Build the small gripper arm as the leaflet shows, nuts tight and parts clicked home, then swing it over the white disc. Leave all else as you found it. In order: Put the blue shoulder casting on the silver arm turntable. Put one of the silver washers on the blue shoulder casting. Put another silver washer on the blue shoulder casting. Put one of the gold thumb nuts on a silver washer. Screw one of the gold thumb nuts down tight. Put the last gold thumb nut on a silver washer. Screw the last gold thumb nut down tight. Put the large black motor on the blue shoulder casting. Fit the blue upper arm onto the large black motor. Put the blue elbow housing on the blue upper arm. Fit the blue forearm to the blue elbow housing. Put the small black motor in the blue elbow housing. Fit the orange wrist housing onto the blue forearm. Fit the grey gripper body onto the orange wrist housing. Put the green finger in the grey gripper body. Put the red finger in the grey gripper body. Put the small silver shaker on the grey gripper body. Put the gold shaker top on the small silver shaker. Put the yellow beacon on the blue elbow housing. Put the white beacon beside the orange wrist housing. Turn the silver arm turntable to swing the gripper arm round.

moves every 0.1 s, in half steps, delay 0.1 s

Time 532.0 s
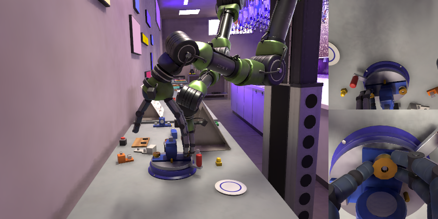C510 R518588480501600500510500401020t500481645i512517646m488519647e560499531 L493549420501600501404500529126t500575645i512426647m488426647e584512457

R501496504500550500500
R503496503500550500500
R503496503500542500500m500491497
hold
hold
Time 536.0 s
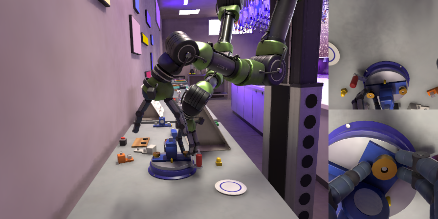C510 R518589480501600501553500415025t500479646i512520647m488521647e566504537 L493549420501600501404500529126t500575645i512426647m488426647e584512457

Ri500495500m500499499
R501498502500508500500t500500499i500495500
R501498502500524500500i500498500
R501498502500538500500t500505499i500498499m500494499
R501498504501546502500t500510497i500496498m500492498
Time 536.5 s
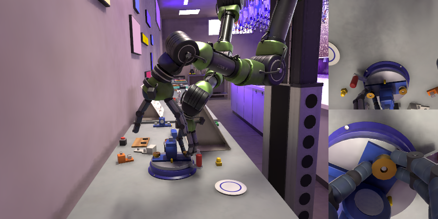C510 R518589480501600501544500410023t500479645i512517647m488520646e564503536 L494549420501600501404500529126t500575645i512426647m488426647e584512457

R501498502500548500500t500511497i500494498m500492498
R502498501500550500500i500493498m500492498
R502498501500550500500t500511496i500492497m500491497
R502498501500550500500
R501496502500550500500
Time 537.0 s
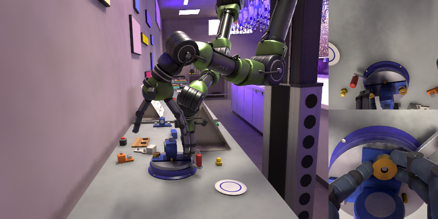C510 R518589480501600501511500401020t500481645i512516646m488519646e560498531 L493549420501600501404500529126t500575645i512426647m488426647e584511457

R501496502500550500500
R501496502500552500500
R501496502498552501500
R501496502498542501500
R501496502500526500500
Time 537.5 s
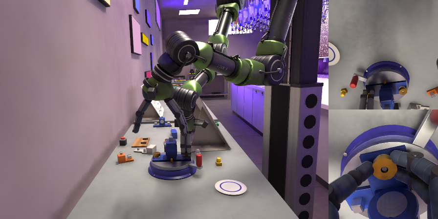C510 R519589480501600500476500403020t500481645i512516646m488519646e556495529 L494549420501600501404500529126t500575645i512426647m488426647e584512457

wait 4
Rt500505499i500496499m500495499
Rt500501500i500499500m500499500
Rt500499500i500502500m500502500
Rt500498500i500503500m500503500
R501498504t500497500i500504500m500504500
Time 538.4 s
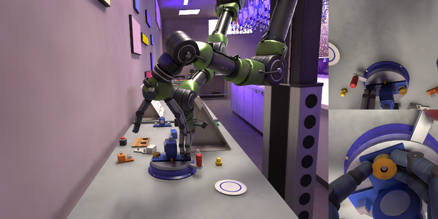C510 R518588480501600500471501404023t500479646i512518647m488520647e555494528 L494549420501600501404500529126t500575645i512426647m488426647e584512457

hold
Rm500501500
Ri500503500
Rt500499500m500501500
hold
R503498503500492500500
R503498503500476500500
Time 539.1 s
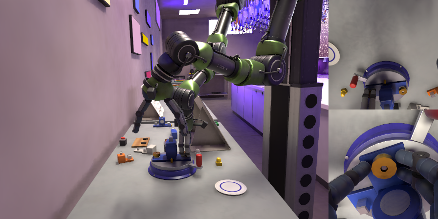C510 R518588480501600500471500404031t500476646i512523647m488524647e555494528 L494549420501600501404500529126t500575645i512426647m488426647e584512457

R503498503500462500500
R504496505500454500500
R503496503498452501500
R501496504498450501500
R502498506500450500500
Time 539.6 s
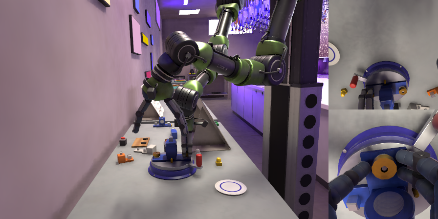C510 R519588480502600500498500400031t500476646i512523647m488524647e559498531 L494549420501600501404500529126t500575645i512426647m488426647e584512457

R499498504501450502500
R501498504501450502500
R499498502501450502500
R501500502500450500500
R499500502500450500500
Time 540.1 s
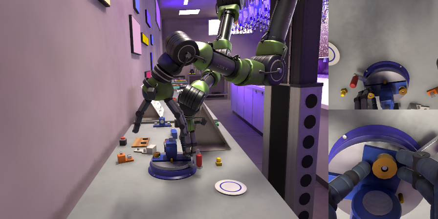C510 R518588480501600501533500406031t500476646i512523647m488524647e563502535 L493549420501600501404500529126t500575645i512426647m488426647e584512457

R501500504500460500500
R501498502499474502500
hold
hold
R501498502500500500500
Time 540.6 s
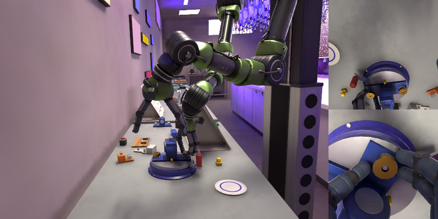C510 R518588480501600501553500415031t500476646i512523647m488524647e566504538 L494549420501600501404500529126t500575645i512426647m488426647e584512457

hold
hold
Rt500505500i500495500m500495500
Rt500506500m500494500
Ri500495500
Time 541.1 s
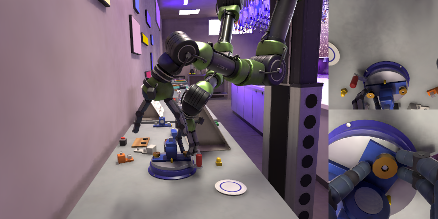C510 R518588480501600501553500415030t500477646i512523647m488523647e566504538 L493549420501600501404500529126t500575645i512426647m488426647e584511457

Rt500506500i500494500m500499500
Rt500503499i500498499m500497499
Rt500507497i500495498m500494498
Rt500508496i500494497m500492497
hold
R502498501500502500500i500493498
R503498503500516500500m500493498
R503498503500530500500t500508498
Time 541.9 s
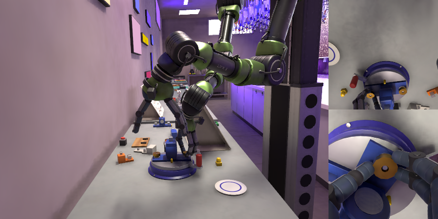C510 R518589480501600501551500414021t500481645i512518646m488519646e565504537 L493549420501600501404500529126t500575645i512426647m488426647e584512457

R503498503500542500500
R503498503500548500500
R503498503500550500500
R503498503500550500500
R502498501500550500500
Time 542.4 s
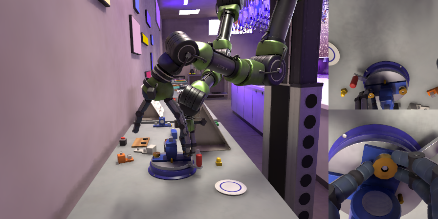C510 R518589480501600501525500403020t500481645i512518646m488519646e562501534 L493549420501600501404500529126t500575645i512426647m488426647e584512457

R503498503500550500500
R502498501500550500500
R503498503500550500500
R502498501500550500500
R503498503500548500500
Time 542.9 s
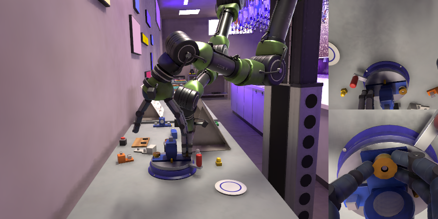C510 R518589480501600500489500401020t500481645i512518646m488519646e558496530 L493549420501600501404500529126t500575645i512426647m488426647e584512457

R503498503499534498500
hold
hold
R503498503498502501500
hold
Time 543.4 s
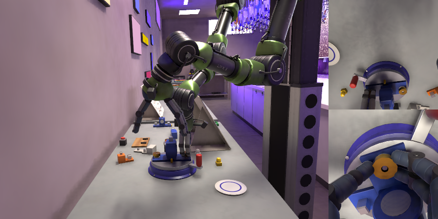C510 R518589480502600500471500404020t500481645i512518646m488519646e555494528 L493549420501600501404500529126t500575645i512426647m488426647e584512457

hold
R502498501500500500500
hold
hold
hold
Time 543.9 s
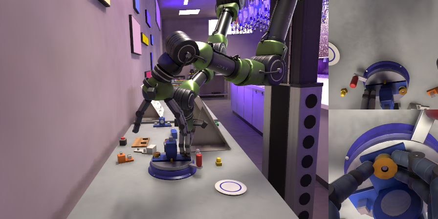C510 R518589480501600500471500404021t500480645i512518646m488519647e555494529 L493549420501600501404500529126t500575645i512426647m488426647e584512457

Rt500510496m500493498
Rt500505498i500497499m500496499
Rt500499500i500499500m500499500
Rt500498500i500502500m500502500
R503498503t500498500i500503500m500503500
Rt500497500i500505500m500505500
Rt500497500
Rt500497500m500502500
hold
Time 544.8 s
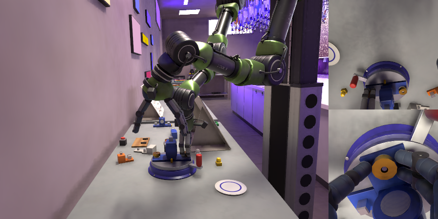C510 R519589480501600500471500404031t500476646i512523647m488524647e555494529 L494549420501600501404500529126t500575645i512426647m488426647e584512457

R501498504500492500500
R501498504500476500500
R501498504500462500500
R501498504500454500500
R501496502500452500500
R501496502501450502500
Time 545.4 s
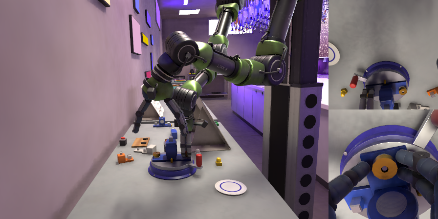C510 R518589480502600500488500401031t500475646i512523647m488524647e557496529 L493549420501600501404500529126t500575645i512426647m488426647e584512457

R501496502501450502500
R501496502499450502500
R501498504500450500500
R501498504500450500500
R501498504500450500500
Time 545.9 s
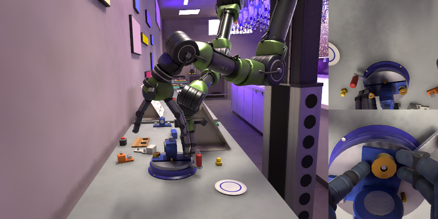C510 R518588480501600501526500404031t500475646i512523647m488524647e562501534 L494549420501600501404500529126t500575645i512426647m488426647e584512457

R501498504498450501500
R501498504500460500500
R501498504501474502500
hold
hold
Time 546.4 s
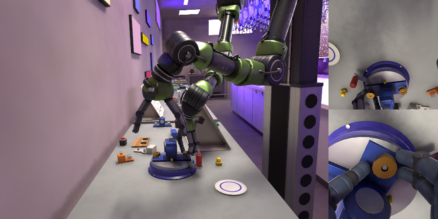C510 R518588480501600501552500414031t500475646i512523647m488524647e565504537 L494549420501600501404500529126t500575645i512426647m488426647e584512457

hold
hold
Rt500505500i500495500m500495500
hold
Rt500505500i500495500m500495500
Rt500505500i500495500m500499500
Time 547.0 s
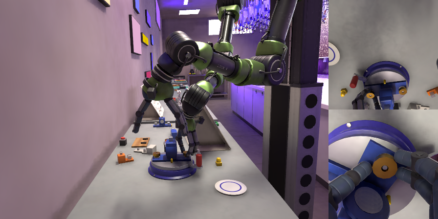C510 R518588480501600501553501415024t500479646i512519647m488521647e566504538 L493549420501600501404500529126t500575645i512426647m488426647e584511457

Rt500501500i500495500
Rt500503499i500498499m500497499
Rt500506497i500496498m500493498
Rt500508497i500495498m500492498
R501498502500508500500i500494498
R501498502498524501500
R502498501498538501500
R502498501500546500500
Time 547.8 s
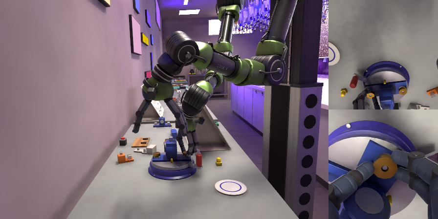C510 R518588480501600501547500412021t500481645i512518646m488520647e565503536 L494549420501600501404500529126t500575645i512426647m488426647e584512457

R502498501500550500500
R502498501500550500500t500508497i500494498m500493498
R503498503500550500500t500509497
R503498503500550500500i500494498m500493498
R502500501499550498500t500510496i500493497m500492497
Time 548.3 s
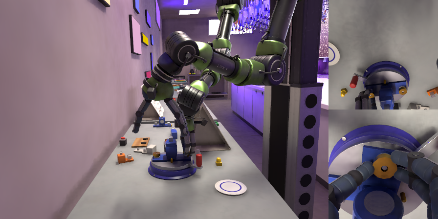C510 R518588480501600500514500401020t500481645i512517646m488519647e560499532 L493549420501600501404500529126t500575645i512426647m488426647e584512457

R502498501499550498500t500509497i500494498m500493498
R502500501500550500500
R502498501500550500500
R502498501500542500500t500510497i500493498m500492498
Rt500511497
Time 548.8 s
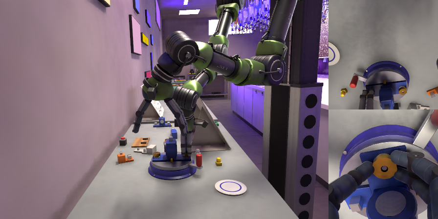C510 R518588480501600500479500402020t500481645i512517646m488519646e556495529 L493549420501600501404500529126t500575645i512426647m488426647e584512457

hold
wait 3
Rt500505498i500497499m500496499
Rt500499500i500499500m500499500
Rt500498500i500502500m500501500
R503500503t500498500i500503500m500503500
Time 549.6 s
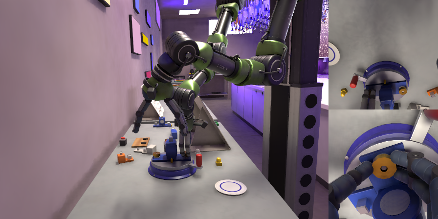C510 R518588480501600500471500404023t500479646i512517646m488519647e555494528 L494549420501600501404500529126t500575645i512426647m488426647e584512457

Rt500497500i500505500m500504500
Rm500504500
hold
Rt500499500i500502500m500501500
R501498504500492500500
R501498504500478500500
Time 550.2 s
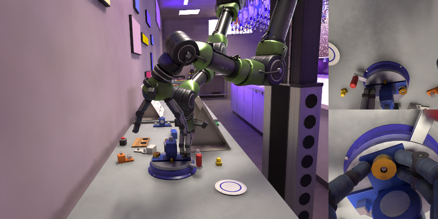C510 R519589480501600500471500404030t500476646i512522646m488523647e555494528 L494549420501600501404500529126t500575645i512426647m488426647e584512457

R499496504500464500500i500501500
R501496504500454500500
R501496504500450500500
R501496504500450500500
R501498504500450500500
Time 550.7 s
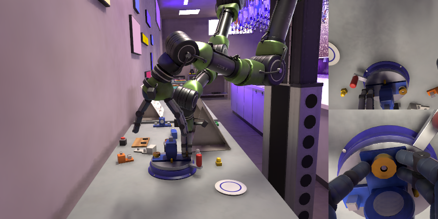C510 R518588480502600500494500400031t500476646i512523646m488523647e558497530 L493549420501600501404500529126t500575645i512426647m488426647e584512457

R499498502499450502500
R501498502501450502500
R501498502501450502500
R503498503500450500500
R503500503500450500500
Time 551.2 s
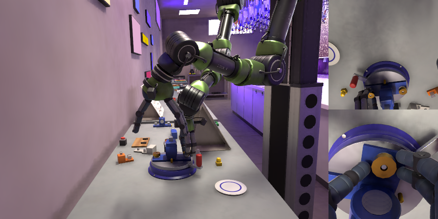C510 R518588480501600501533501406031t500476646i512523646m488523647e563502534 L493549420501600501404500529126t500575645i512426647m488426647e584512457

R503500503500460500500
R502498501499474502500
hold
hold
R501498502500500500500
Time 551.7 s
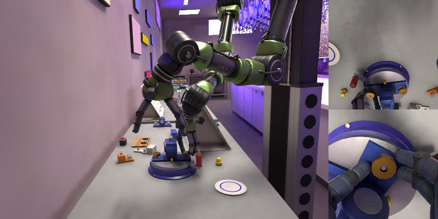C510 R518588480501600501553500415031t500476646i512523646m488523647e566504537 L494549420501600501404500529126t500575645i512426647m488426647e584511457

hold
hold
hold
Rt500504500i500496500m500495500
Rt500505500
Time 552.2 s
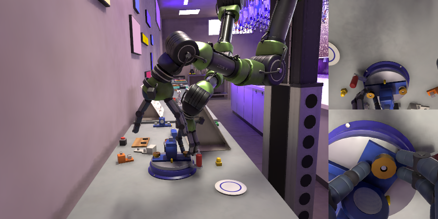C510 R518588480501600501553501415030t500476646i512523646m488523647e566504537 L493549420501600501404500529126t500575645i512426647m488426647e584511457

Rt500505500i500496500m500494500
Ri500496500m500494500
R501498502500502500500t500500499i500496500m500499499
R501500504500516500500i500496500
R501500504500530500500i500495500m500500499
R501500504500542500500t500505499i500499499m500495499
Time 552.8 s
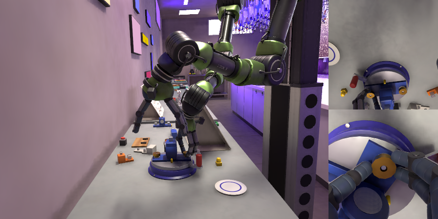C510 R518588480501600501551500414023t500478645i512517647m488520647e565504537 L494549420501600501404500529126t500575645i512426647m488426647e584512457

R501500504500548500500t500509498i500497498m500492498
R501500504500550500500t500510497i500495498m500491498
R501500504500550500500t500510497i500494498m500491498
R501498504500550500500t500510497i500493498m500490497
R501498504500550500500
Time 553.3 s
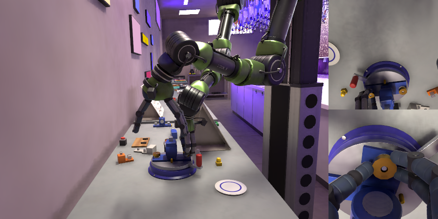C510 R518589480501600501518500402020t500481645i512517646m488518647e561499532 L493549420501600501404500529126t500575645i512426647m488426647e584511457

R501498504500550500500
R501498504500550500500
R501498504500552500500
R501498504500548500500
R503498503500536500500
